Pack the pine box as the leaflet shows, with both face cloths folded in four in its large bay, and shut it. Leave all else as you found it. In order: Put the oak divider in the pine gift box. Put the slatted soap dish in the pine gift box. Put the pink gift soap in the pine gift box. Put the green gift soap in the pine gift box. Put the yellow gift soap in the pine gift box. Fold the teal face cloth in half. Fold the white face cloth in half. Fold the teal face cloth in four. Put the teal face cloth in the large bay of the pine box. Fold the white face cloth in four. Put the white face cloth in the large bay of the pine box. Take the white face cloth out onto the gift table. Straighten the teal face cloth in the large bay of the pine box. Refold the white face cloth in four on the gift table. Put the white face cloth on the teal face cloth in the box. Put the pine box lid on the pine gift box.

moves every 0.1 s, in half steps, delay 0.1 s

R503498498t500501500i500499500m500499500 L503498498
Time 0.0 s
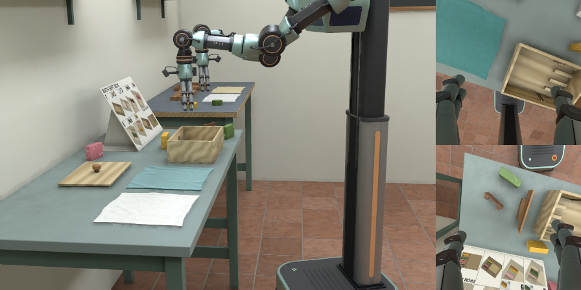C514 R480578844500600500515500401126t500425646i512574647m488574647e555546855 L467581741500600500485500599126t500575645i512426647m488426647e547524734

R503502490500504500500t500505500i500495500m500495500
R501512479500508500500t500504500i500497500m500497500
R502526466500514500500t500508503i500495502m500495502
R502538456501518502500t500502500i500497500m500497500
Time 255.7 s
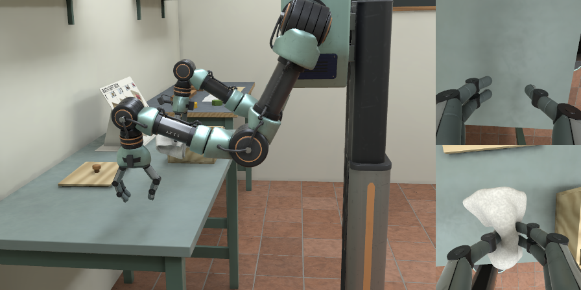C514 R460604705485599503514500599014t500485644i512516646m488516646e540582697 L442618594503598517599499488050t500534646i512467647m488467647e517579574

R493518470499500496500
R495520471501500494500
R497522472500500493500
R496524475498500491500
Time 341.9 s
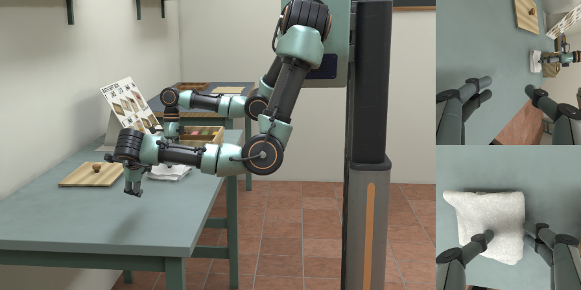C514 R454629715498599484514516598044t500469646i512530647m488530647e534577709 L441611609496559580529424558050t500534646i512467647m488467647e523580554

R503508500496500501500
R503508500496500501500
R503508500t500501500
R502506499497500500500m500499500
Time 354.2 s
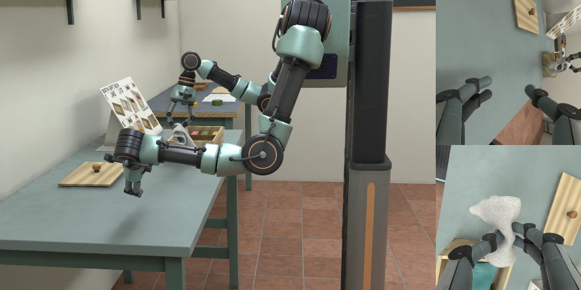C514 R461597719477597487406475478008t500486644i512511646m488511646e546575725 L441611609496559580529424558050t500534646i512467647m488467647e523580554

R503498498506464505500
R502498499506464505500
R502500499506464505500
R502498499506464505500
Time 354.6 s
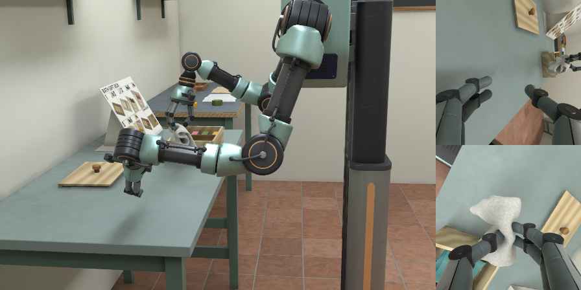C514 R461597718477596486416473453008t500487644i512511646m488511646e546575725 L441611609496559580529424558050t500534646i512467647m488467647e523580554

R503498498508464507500
R503498498508466507500
R504500499506466505500
R504500499508464504500
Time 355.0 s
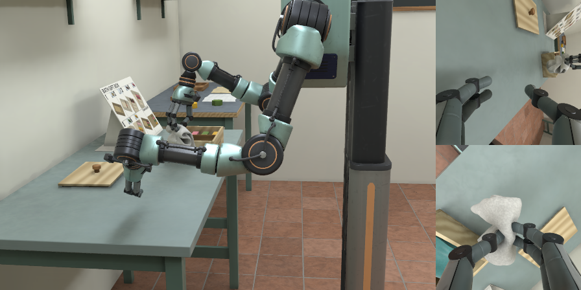C514 R461597718477596485432473432008t500487644i512511646m488511646e547575725 L441611609496559580529424558050t500534646i512467647m488467647e523580554

R503500498508464504500
R503500498506464505500
R503500498508464507500
R504500499508466507500
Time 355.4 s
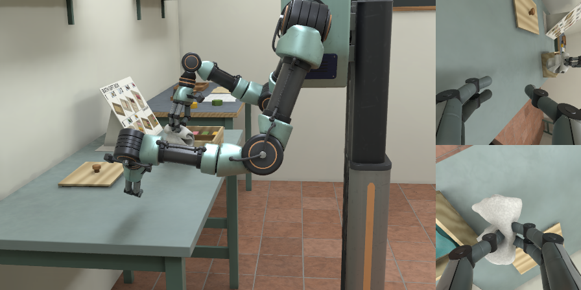C514 R461598718478596483454475415007t500487644i512511646m488511646e547575725 L441611609496559580529424558050t500534646i512467647m488467647e523580554

R504500499506464505500
R503500498506464505500
R502500499506466505500
R502498499506474505500
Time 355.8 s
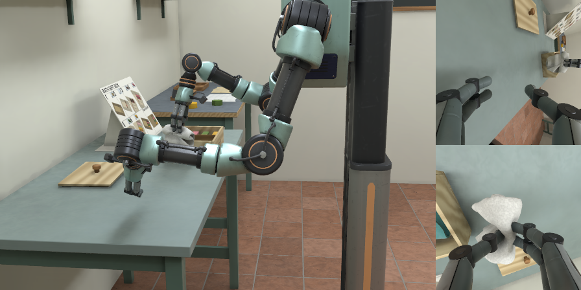C514 R461598718478596483479478405007t500487644i512511646m488511646e547575725 L441611609496559580529424558050t500534646i512467647m488467647e523580554

R502498499504482505500
R502498499501490502500
R503498500
hold
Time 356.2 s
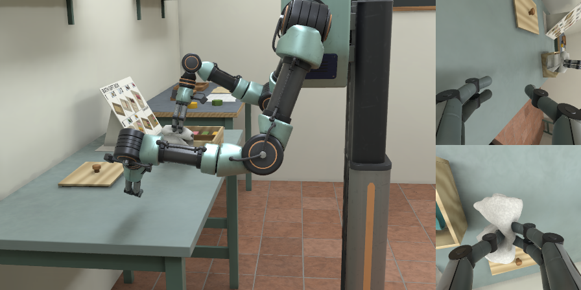C514 R461599718478596482490480403007t500487644i512511646m488511646e547575725 L441611609496559580529424558050t500534646i512467647m488467647e523580554

hold
hold
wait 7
R504502499497498500500
R506506501494498499500
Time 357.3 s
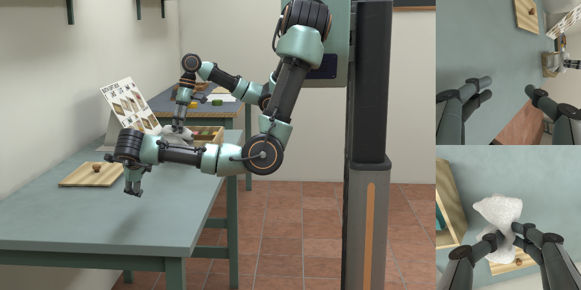C514 R461599718478596482490480403007t500487644i512511646m488511646e547575726 L441611609496559580529424558050t500534646i512467647m488467647e523580554

R507508502492498499500
R507506502492498499500
R505506504493498498500
R506508505493498498500
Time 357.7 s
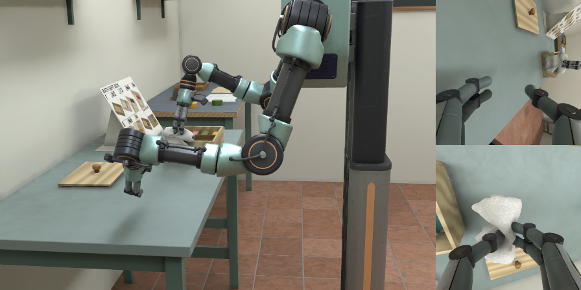C514 R462600718480595477491474404007t500487644i512511646m488511646e548573728 L441611609496559580529424558050t500534646i512467647m488467647e523580554

R506506505492498499500
R508506507492498499500
R508506507493498498500
R506506505493498498500
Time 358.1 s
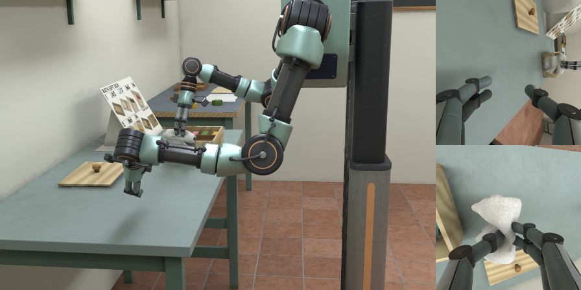C514 R463602719482594471491469405007t500487644i512511646m488511646e550572731 L441611609496559580529424558050t500534646i512467647m488467647e523580554

R506504505494498499500
R508504507496498498500t500517492
R508504507495498496500
R508504507
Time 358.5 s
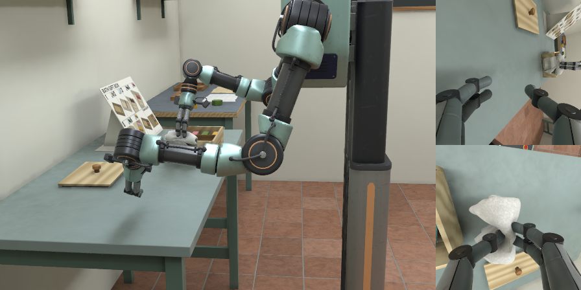C514 R464604721484593467491465407007t500488644i512511646m488511646e551571733 L441611609496559580529424558050t500534646i512467647m488467647e523580554

R508506507496500498500
R508506507496500498500
R508504507496500498500
R508504507496500498500
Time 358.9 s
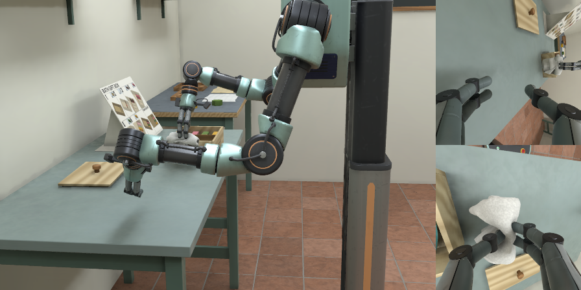C514 R466606722486592464491462408007t500488644i512511646m488512646e551570735 L441611609496559580529424558050t500534646i512467647m488467647e523580554

R509502508496500498500
R507502510496498498500
R507502510
R507500510499500498500
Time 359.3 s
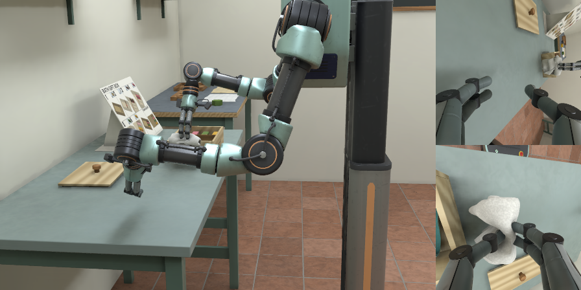C514 R467607724487591461490460409007t500488644i512511646m488512646e552569736 L441611609496559580529424558050t500534646i512467647m488467647e523580554

R507502510498500497500
R507502510
R504500509499500498500
R506500511499500498500
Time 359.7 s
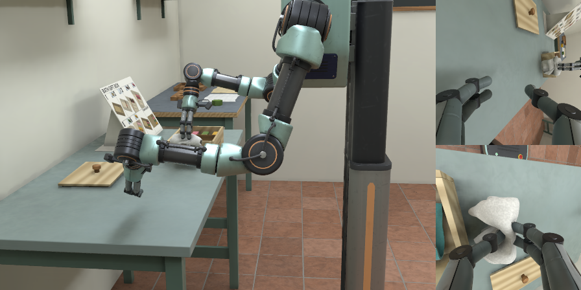C514 R468607726489591460490458410007t500488644i512511646m488512646e552568738 L441611609496559580529424558050t500534646i512467647m488467647e523580554

R507500510499500498500
R507498510499500498500
R506498508
R504498509499498498500
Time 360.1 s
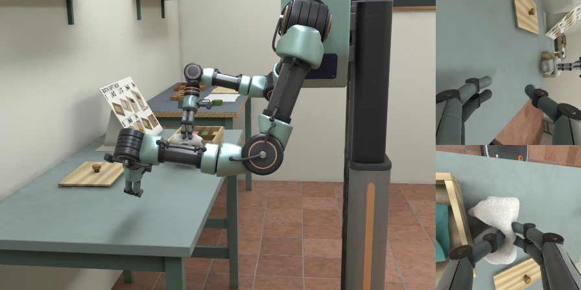C514 R469608729490591459489458410007t500488644i512511646m488512646e553566739 L441611609496559580529424558050t500534646i512467647m488467647e523580554

R504498509500498497500
R504496509
R504496509502500499500
R506496511
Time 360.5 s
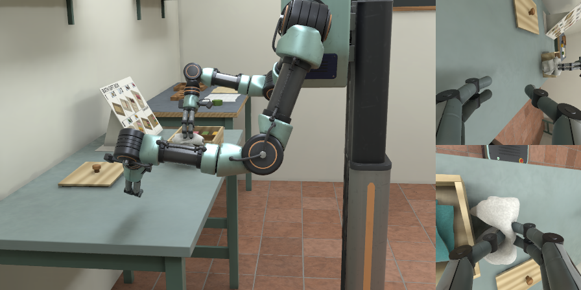C514 R469608731492591459489458410007t500488644i512511646m488512646e552566740 L441611609496559580529424558050t500534646i512467647m488467647e523580554

R504494512
R504494509502500499500
R503494508
R504496509502500499500
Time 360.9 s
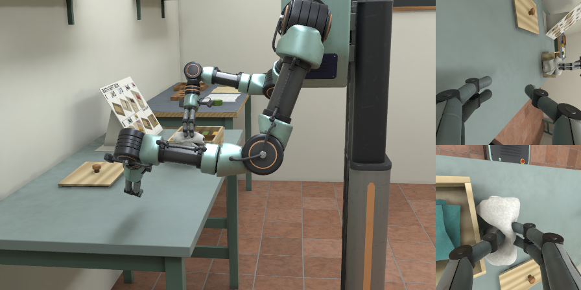C514 R470607734492591460488459410007t500488644i512511646m488512646e552564741 L441611609496559580529424558050t500534646i512467647m488467647e523580554

R504496509
R504494509502500499500
R504494509
R504494509502500499500
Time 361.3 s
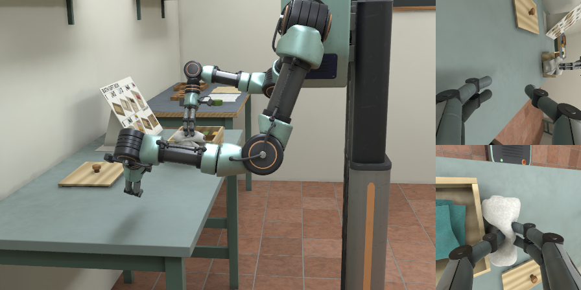C514 R470607736493592460488460409007t500488644i512511646m488512646e552564742 L441611609496559580529424558050t500534646i512467647m488467647e523580554

R504494509
R504496509502500499500
R504496509
R503494508502500499500
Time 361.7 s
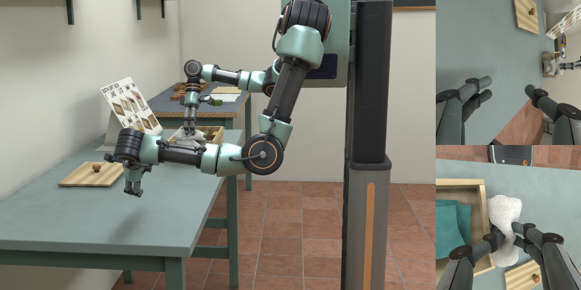C514 R471606738494592461487461409007t500488644i512511646m488512646e552563743 L441611609496559580529424558050t500534646i512467647m488467647e523580554

R502496509503500500500
R503498510504500499500
R504498509
R504496509
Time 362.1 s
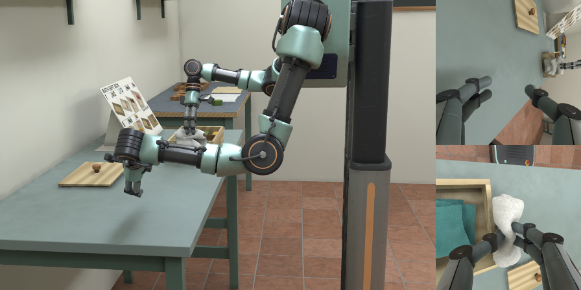C514 R471606740494593463487463408007t500488644i512511646m488512646e552562744 L441611609496559580529424558050t500534646i512467647m488467647e523580554

R504496509503500500500
R503498510504500499500
R503500510504498499500
R503500510
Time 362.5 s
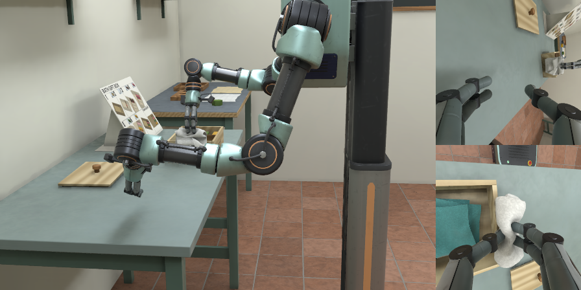C514 R472606743495594465486465407007t500488644i512511646m488512646e552561745 L441611609496559580529424558050t500534646i512467647m488467647e523580554

R504500509504500499500
R504500509
R504502509504500499500
R503502510504500499500
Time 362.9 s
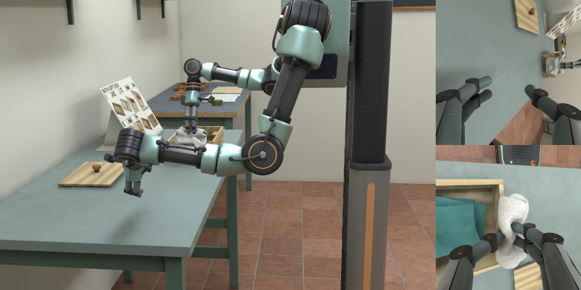C514 R472606745495594467487467407007t500487644i512511646m488512646e552561745 L441611609496559580529424558050t500534646i512467647m488467647e523580554

R504502509504500499500
R504502509504500499500
R504502509506500501500
R504502512
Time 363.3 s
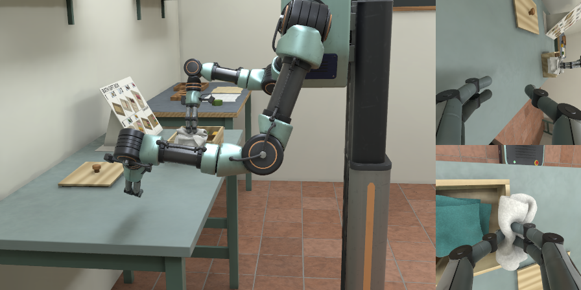C514 R472607747496595470486470406007t500487644i512511646m488511646e551561745 L441611609496559580529424558050t500534646i512467647m488467647e523580554

R504502512503500500500
R506502511504500499500
R504502509
R504504509504498499500
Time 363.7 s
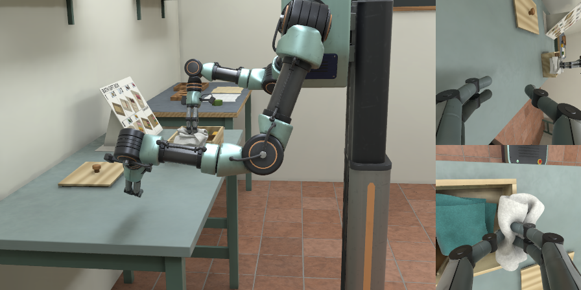C514 R473608750496596472486472405007t500487644i512511646m488511646e552560746 L441611609496559580529424558050t500534646i512467647m488467647e523580554

R503506508
R502506506503500500500
R503506508503500500500
R503506508504500499500
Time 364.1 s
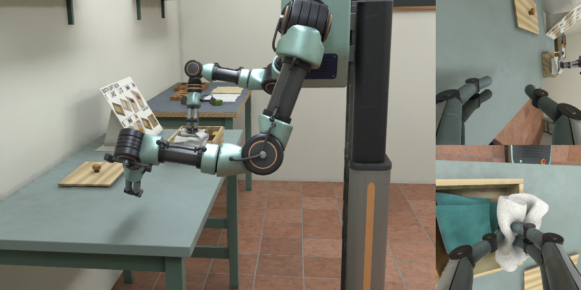C514 R473609752496597474487474404007t500487644i512511646m488511645e552560746 L441611609496559580529424558050t500534646i512467647m488467647e523580554

R503506508
R504506505
R504506505503500500500t500518491
R502506506
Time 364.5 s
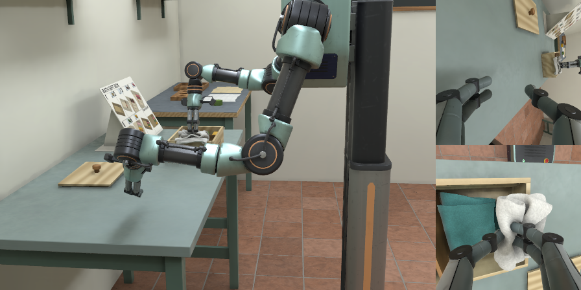C514 R474611754497597476486475404007t500487644i512511646m488511645e552560745 L441611609496559580529424558050t500534646i512467647m488467647e523580554

R502508506503500500500
R502506506
hold
R502498499
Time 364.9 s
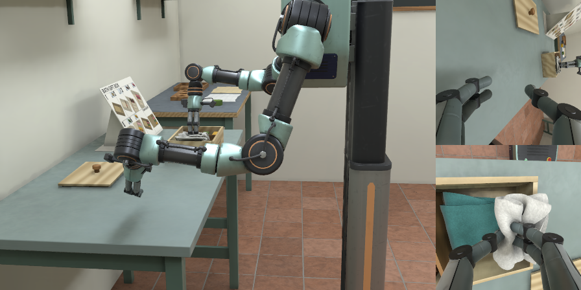C514 R474613756496597477486477404007t500487644i512511646m488511645e552561745 L441611609496559580529424558050t500534646i512467647m488467647e523580554

hold
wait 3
R502498496
hold
R502496496
